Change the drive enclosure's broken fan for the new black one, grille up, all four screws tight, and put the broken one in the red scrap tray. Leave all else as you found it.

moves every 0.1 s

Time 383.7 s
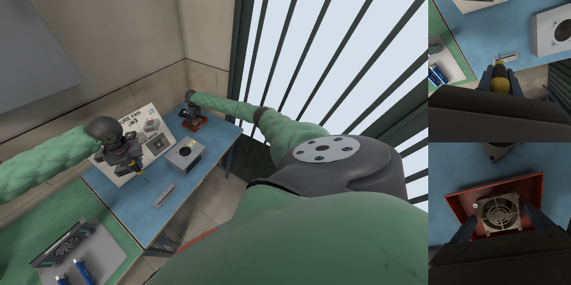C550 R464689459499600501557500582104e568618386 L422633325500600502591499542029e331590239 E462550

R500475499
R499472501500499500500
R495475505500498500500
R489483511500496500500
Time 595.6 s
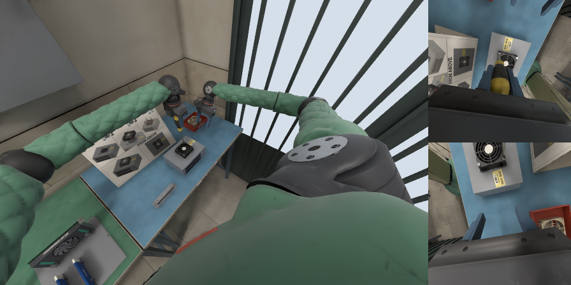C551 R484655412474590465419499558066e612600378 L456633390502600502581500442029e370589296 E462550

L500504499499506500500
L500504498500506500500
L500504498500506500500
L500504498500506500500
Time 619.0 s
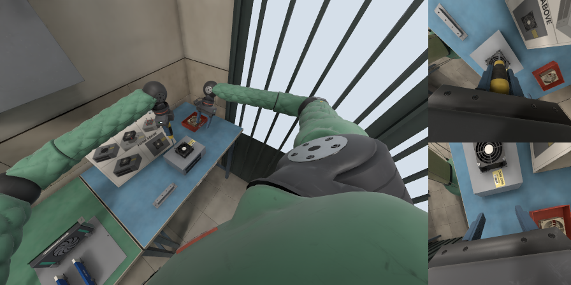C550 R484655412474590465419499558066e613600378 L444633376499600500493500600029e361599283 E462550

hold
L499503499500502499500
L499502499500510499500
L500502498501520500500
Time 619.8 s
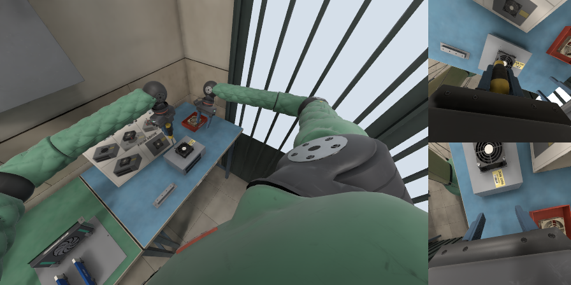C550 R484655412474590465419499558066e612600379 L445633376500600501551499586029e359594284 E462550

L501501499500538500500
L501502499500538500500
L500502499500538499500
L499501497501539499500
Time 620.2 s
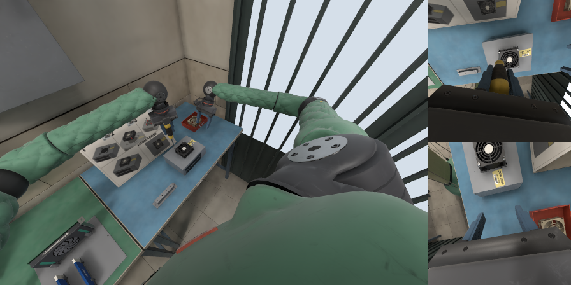C551 R484655412474590465419499558066e612600378 L445633376500600501589499546029e358590285 E462550

L499501497501538499500
L501502497501537500500
L501502498500538500500
L500501498500539500500
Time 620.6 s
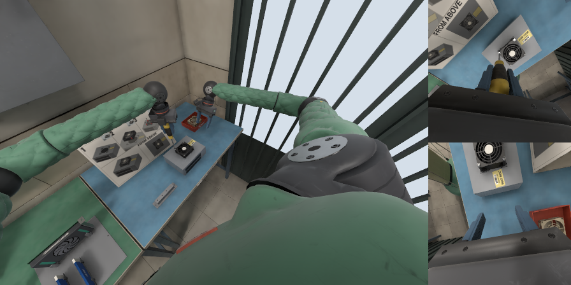C550 R484655412474590465419499558066e613600378 L445633376501600501600499492029e357587285 E462550

L499501498500538499500
L500502498500538500500
L500502498500538500500
L500501497501538500500
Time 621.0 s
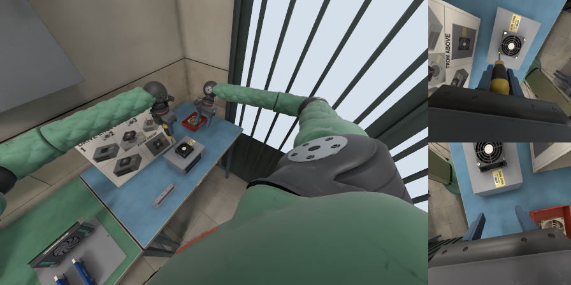C551 R484655412474590465419499558066e612600378 L445633376502600500580499440029e356583285 E462550

L500501497501538500500
L500502498500537500500
L500502498500538500500
L500502498500538500500
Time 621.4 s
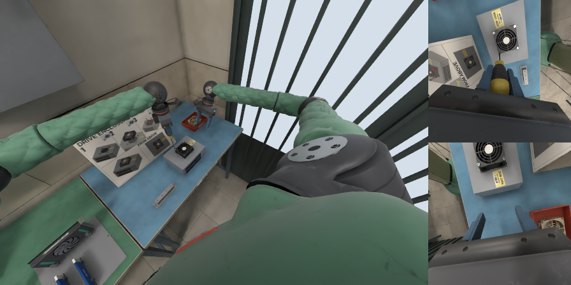C550 R484655412474590465419499558066e613600378 L446633375502600500537499407029e356580286 E462550

L500501498500538500500
L500502498500538500500
L498502497501538499500
L498502497501538499500
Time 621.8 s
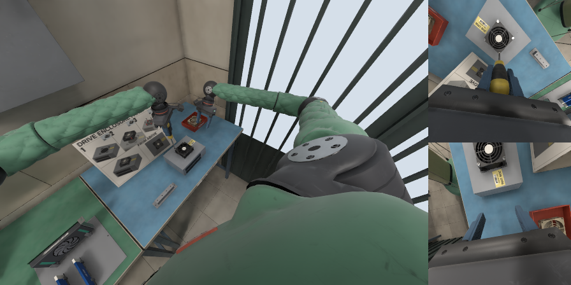C551 R484655412474590465419499558066e612600378 L445633375503600499482500402029e355578286 E462550

L499501497501538500500
L500501499500538501500
L500501499500538501500
L499502498501537500500
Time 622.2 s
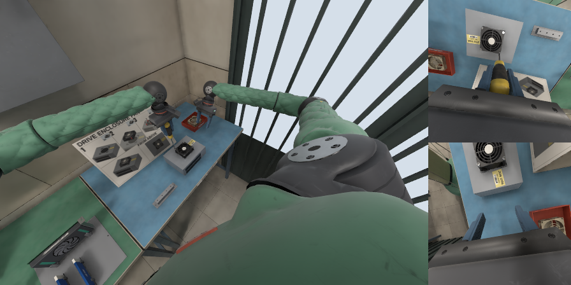C551 R484655412474590465419499558066e613600378 L445633375502600498433500426029e355575286 E462550

L499502498501539500500
L499502498501538500500
L499501498501538500500
L499501499500533500500
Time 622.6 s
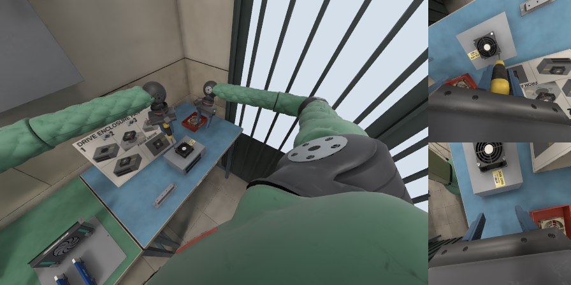C550 R484655412474590465419499558066e612600378 L444633375502600498404501472029e354573286 E462550

L501502499500527501500
L501502498501517501500
L499502497501507500500
hold
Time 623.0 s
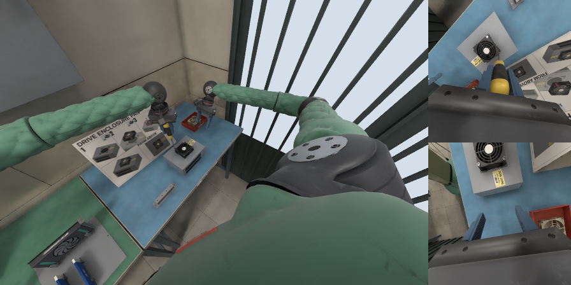C551 R484655412474590465419499558066e612600378 L444633375501600499400501492029e354572286 E462550

L499502498
L500498499500500500500
L500497499
L500496498
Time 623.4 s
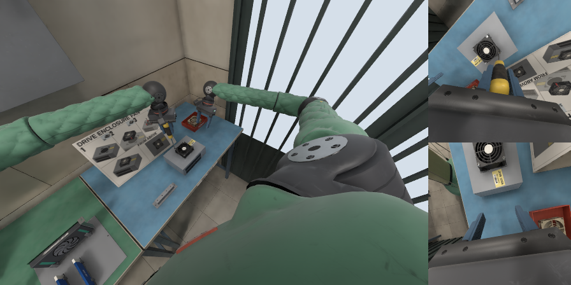C551 R484655412474590465419499558066e613600378 L444633375501600498400501492029e354572286 E462550

L500494498
L500493498
L500495498500491500500
L500497498500480500500
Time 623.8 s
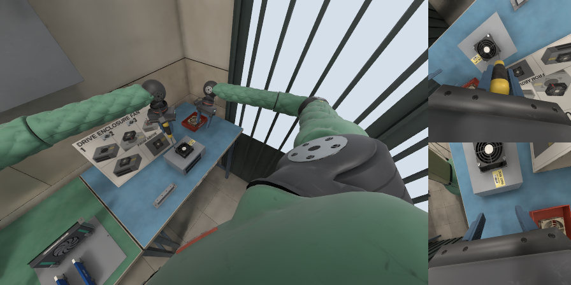C551 R484655412474590465419499558066e613599378 L444631375501600498401501483029e354571286 E462550

L500499498500467500500
L500499498499455500500
L500498498499449500500e506509504
L502498498500447501500
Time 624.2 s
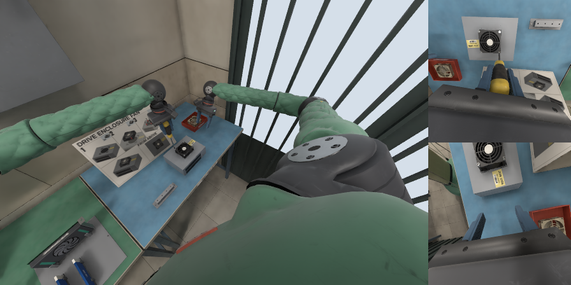C551 R484655412474590465419499558066e613600378 L445631374502600499434500425029e354575285 E462550

L502498498500448501500
L500499499499448500500
L500498499499447500500e505512502
L500499498500447500500
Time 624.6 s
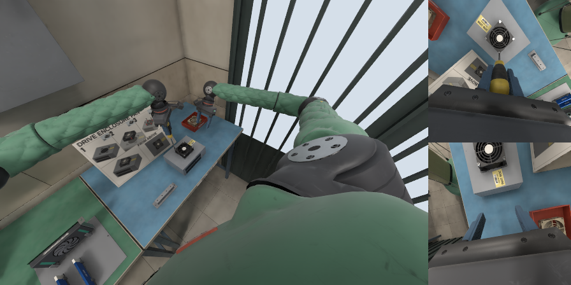C551 R484655412474590465419499558066e613599378 L445631375502600499505499400029e355579285 E462550

L500499498500448500500
L500499498500447500500
L500498500499447500500e507512503
L500498499499447500500
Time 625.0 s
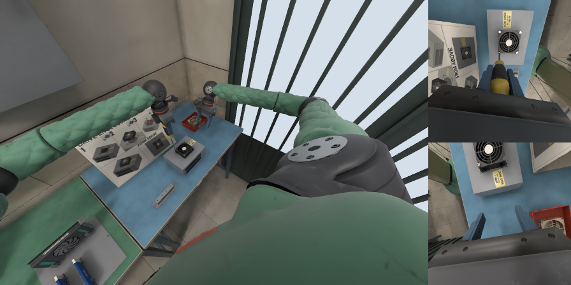C551 R484655412474590465419499558066e613600378 L445632375502600500575498433029e356585285 E462550

L500498498500447500500
L499499498500448500500
L499499500499448500500e508514503
L499498500499446500500
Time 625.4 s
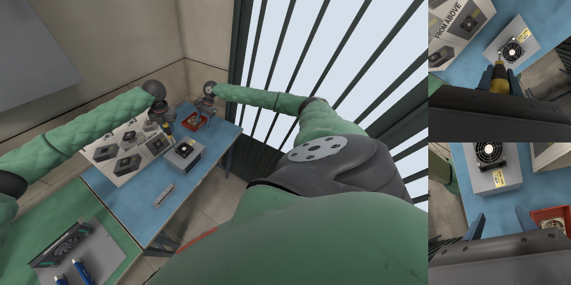C551 R484655412474590465419499558066e613599378 L445631376502600501600498505029e358590284 E462550

L501498498500447501500
L500498498500448500500
L500498498500447500500
L500499498500447500500e510517502
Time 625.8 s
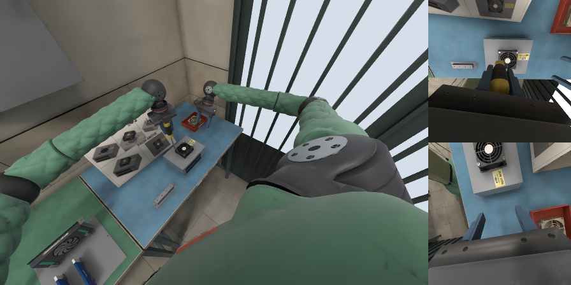C551 R484655412474590465419499558066e613599378 L445631376500600501567499575029e360598283 E462550

L499499498500447500500
L499499499499448500500e511516502
L500498499499457500500e505501504
L500498498500468500500e497483505
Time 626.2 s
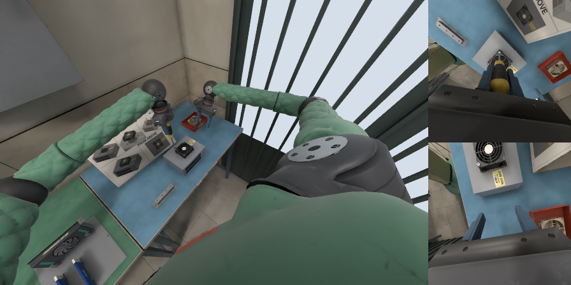C551 R484655412474590465419499558066e613599378 L444631376500600500504500600029e363603283 E462550

L499498497501481500500e495482505
L500498498500493500500
hold
L500497500
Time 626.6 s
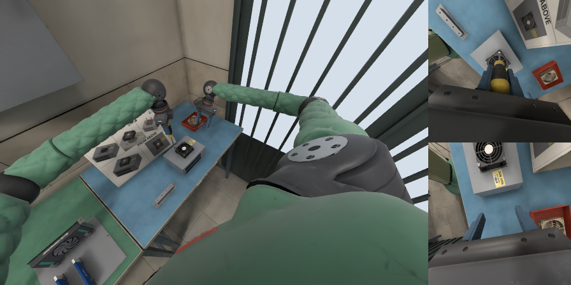C551 R484655412474590465419499558066e613599378 L444631376500600500493500600029e361598283 E462550

L500498499
L500499498
L500501498
L500503498
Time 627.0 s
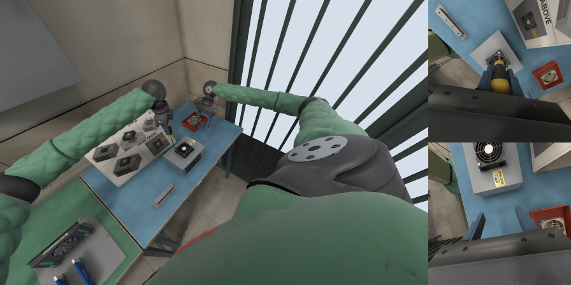C551 R484655412474590465419499558066e613599378 L444632376500600500493500600029e361598283 E462550

L500504498
L500504498
L500503499
hold
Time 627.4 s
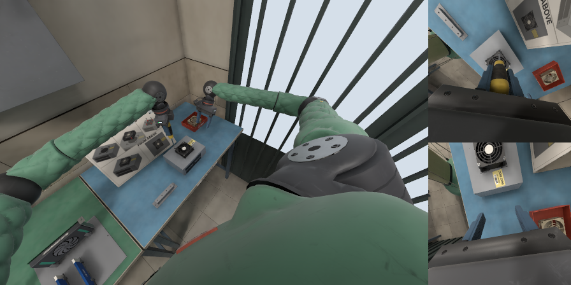C550 R484655412474590465419499558066e613599379 L444633376499600500493500600029e361599283 E462550

hold
L500502498501508500500
L501502498501518500500
L501502498501527500500
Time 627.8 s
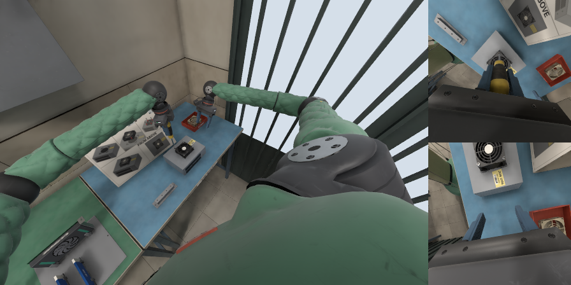C550 R484655412474590465419499558066e612600379 L444633376499600500510500599029e360598283 E462550

L501502498501534500500
L500501499500537499500
L500501499500538499500
L499501498501539499500
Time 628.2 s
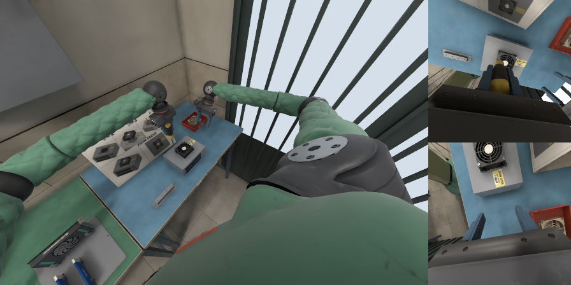C550 R484655412474590465419499558066e613600378 L445633376500600501560500580029e359594284 E462550

L501502498501539500500
L501502498501538500500
L501501498501537500500
L500501498501539499500
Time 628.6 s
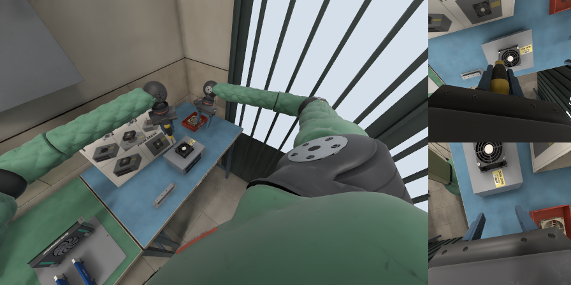C550 R484655412474590465419499558066e612600379 L445633376500600501593499536029e358590285 E462550

L500502499500538499500
L501502499500538500500
L501501497501538500500
L500502497501538499500
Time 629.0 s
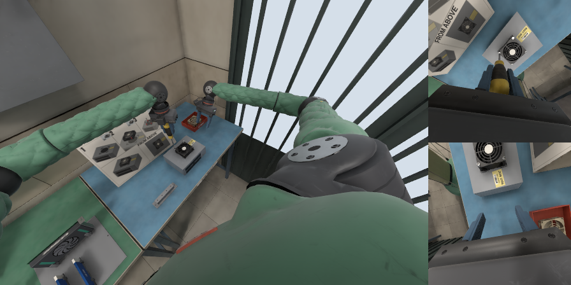C551 R484655412474590465419499558066e612600378 L445633376501600501598499481029e357586285 E462550

L499502497501538499500
L501501498500538500500
L500501498500538500500
L500502498500538500500
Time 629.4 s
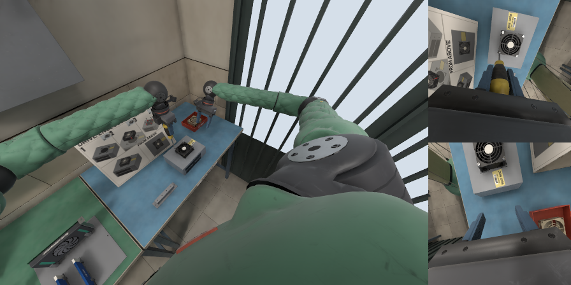C551 R484655412474590465419499558066e613600378 L446633376502600500574499432029e356583286 E462550

L499502497501538499500
L500502497501539500500
L500501498500538500500
L500501498500537500500
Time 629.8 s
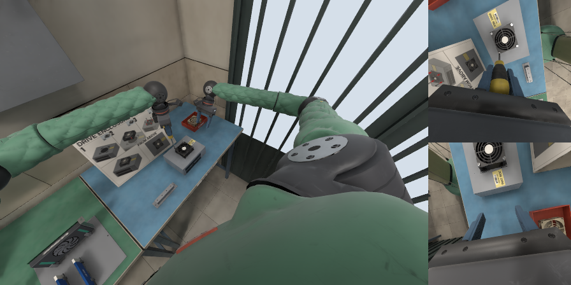C550 R484655412474590465419499558066e613600379 L446633375502600500527499404029e356580286 E462550

L498502499500538499500
L498502497501539499500
L499502497501539500500
L501501498501538501500
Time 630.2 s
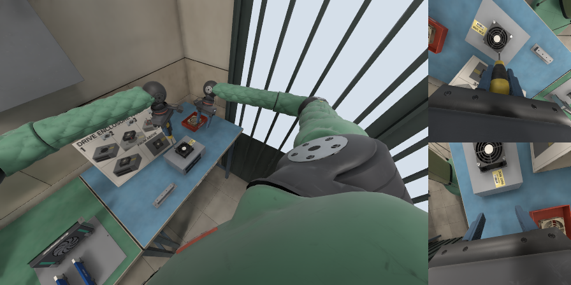C550 R484655412474590465419499558066e613599379 L445633375502600499471500404029e355577285 E462550

L501501499500537501500
L499501498501539500500
L498502498501539499500
L498502498501537499500
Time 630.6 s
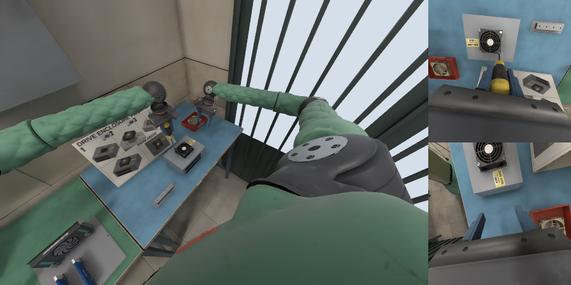C551 R484655412474590465419499558066e612600378 L445633375502600498425500434029e354575286 E462550

L499502498501539500500
L499501498501538500500
L501501498501534501500
L501501498501529501500
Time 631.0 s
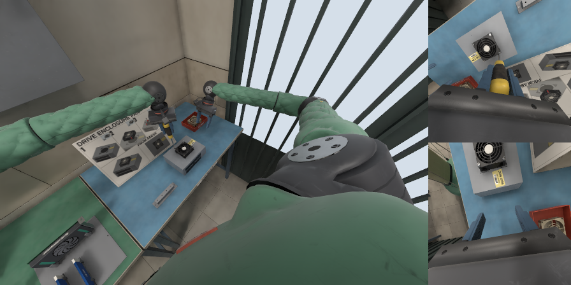C550 R484655412474590465419499558066e613600378 L445633375501600498402500480029e354573286 E462550

L500502499500520500500
hold
hold
hold
hold
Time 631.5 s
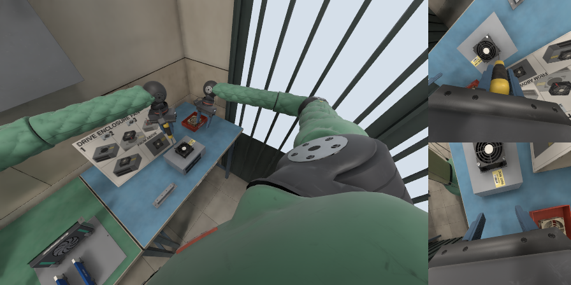C550 R484655412474590465419499558066e613600378 L444633375501600498400501492029e354572286 E462550

L500497498
L500495499
L500494499
L500494497501499500500
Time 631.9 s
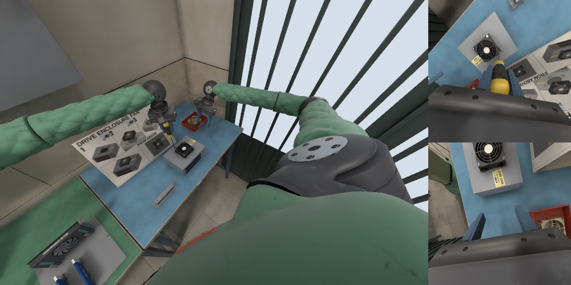C551 R484655412474590465419499558066e613599378 L444632375501600498400501492029e354572286 E462550

L500495497500489500500
L500497497500477500500
L500499497500464500500
L500499497500454500500
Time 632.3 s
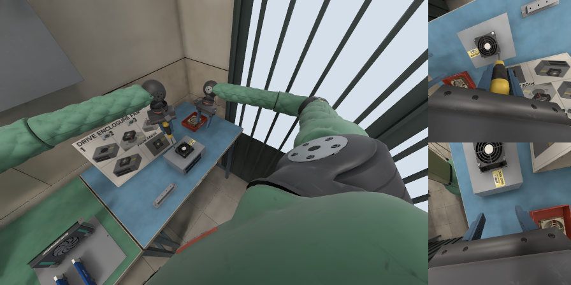C551 R484655412474590465419499558066e613599378 L444631374501600499412501453029e354573285 E462550

L500498499499449500500e506509504
L500498500499447500500
L502498500499448501500
L502499498500447501500
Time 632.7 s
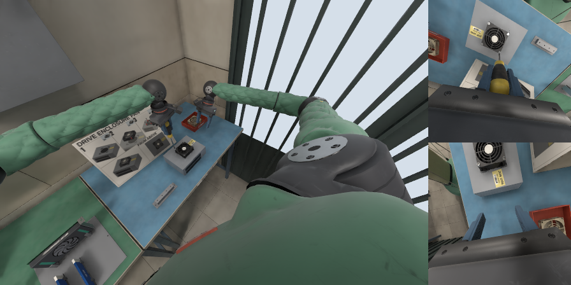C551 R484655412474590465419499558066e613599378 L445631375502600499470499405029e355577285 E462550

L500498498500446500500e505512502
L499499497500447500500
L500498499499448500500
L501498498500447500500
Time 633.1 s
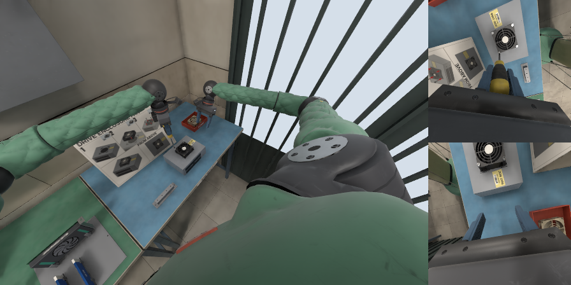C551 R484655412474590465419499558066e613599378 L446631375502600500546499411029e356582285 E462550

L500498499500447500500e506513502
L500499498500447500500
L500498500499447500500
L500499500499447500500
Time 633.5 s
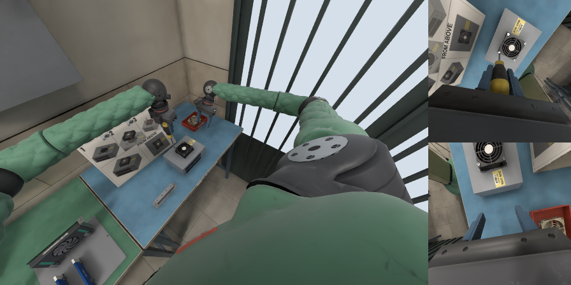C551 R484654412474590465419499558066e613599378 L445631376502600501595499470029e357588284 E462550

L500498499500448500500e508514502
L499499498500446500500
L499498498500447500500
L500499497500448500500
